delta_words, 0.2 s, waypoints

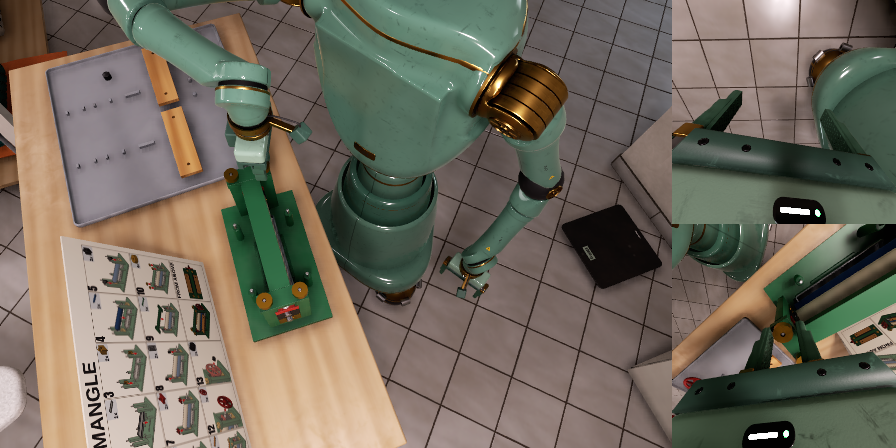R -132 728 453, -1 100 -1, -5 -1 -100, 33. L 385 1342 422, 0 100 -1, -77 0 64, 110. Base. Camera 1765, 1 91 42, 100 -1 0

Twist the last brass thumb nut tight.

R right 0 ccw 29 L right 0 B500500500
